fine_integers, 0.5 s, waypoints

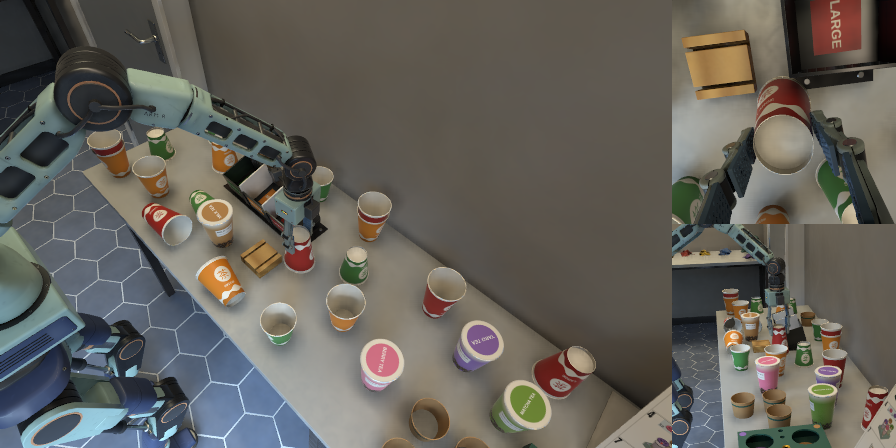R 577 -212 115, 3 3 -100, 99 14 3, 59. Base. Camera 175 -659 915, 49 40 -78, 69 -72 6
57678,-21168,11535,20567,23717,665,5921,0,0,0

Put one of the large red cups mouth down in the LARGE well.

57985,-22607,14358,20415,23755,742,5735,-5,11,2
